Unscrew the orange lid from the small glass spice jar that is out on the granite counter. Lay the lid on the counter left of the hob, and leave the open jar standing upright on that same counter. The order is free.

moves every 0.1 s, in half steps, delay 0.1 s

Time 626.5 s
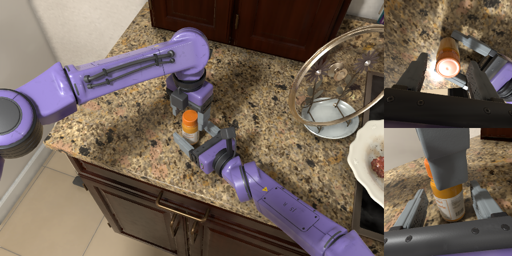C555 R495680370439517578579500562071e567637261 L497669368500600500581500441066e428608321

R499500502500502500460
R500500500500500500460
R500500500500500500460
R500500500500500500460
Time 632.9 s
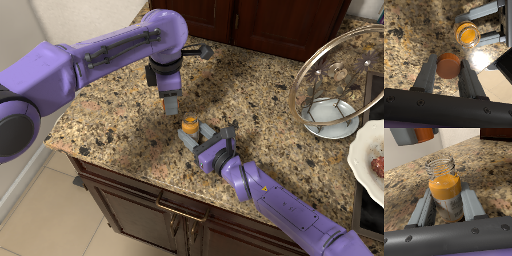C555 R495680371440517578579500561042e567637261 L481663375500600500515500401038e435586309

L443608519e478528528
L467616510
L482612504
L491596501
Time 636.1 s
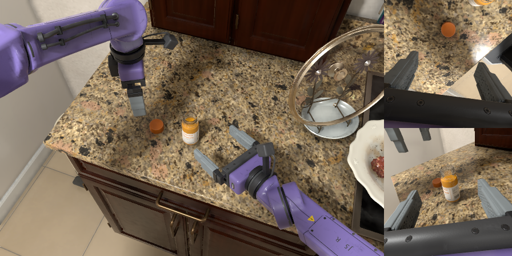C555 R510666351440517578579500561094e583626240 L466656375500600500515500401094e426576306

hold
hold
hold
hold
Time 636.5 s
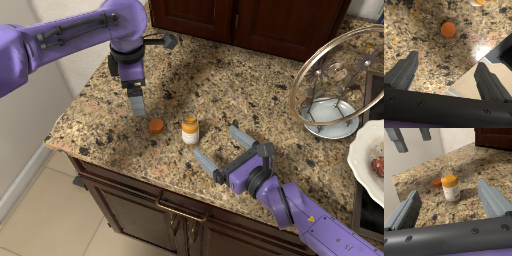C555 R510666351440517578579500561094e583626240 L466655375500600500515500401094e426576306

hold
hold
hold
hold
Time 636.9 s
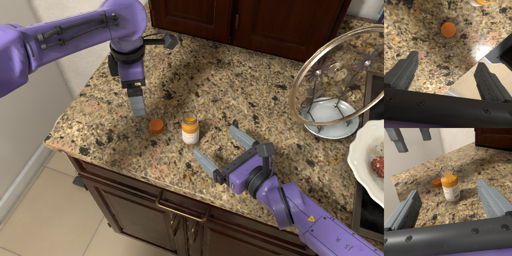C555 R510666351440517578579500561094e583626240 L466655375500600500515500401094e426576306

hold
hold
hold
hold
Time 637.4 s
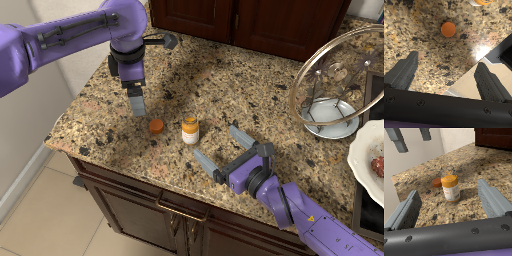C555 R510666351440517578579500561094e583626240 L466655375500600500515500401094e426576306

done
